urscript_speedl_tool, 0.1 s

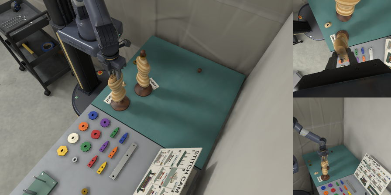R -138 734 574, 0 100 0, 85 0 -53, 33. Base. Camera 986, 1 85 53, 100 -1 0

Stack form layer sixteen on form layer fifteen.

speedl(in_tool([-0.003, 0.002, 0.011, 0.00, 0.00, 0.00]), a=5)
rq_move(145)
set_base([0.000, 0.000, 0.00])
